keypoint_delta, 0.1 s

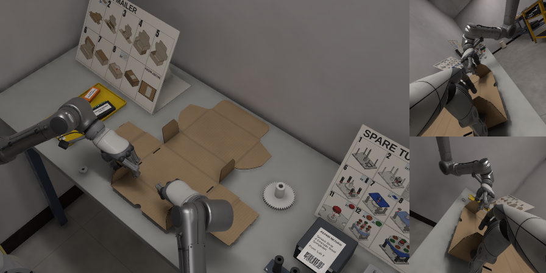R -102 1147 715, -22 94 26, -59 -34 73, 33, tips 14 15 123, 17 81 123, 7 47 81, -11 43 72. L -227 1145 821, 29 94 -18, -80 34 49, 33, tips 14 -14 122, 17 -81 123, 7 -47 80, -11 -43 72. Base. Camera 1202, 0 76 65, 100 0 0

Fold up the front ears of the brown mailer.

R486515508477491528488485515t501506499i500499500m500500500r500500500 L511515487532491481516485491t502493499i500501500m500500500r500500500 B500500500
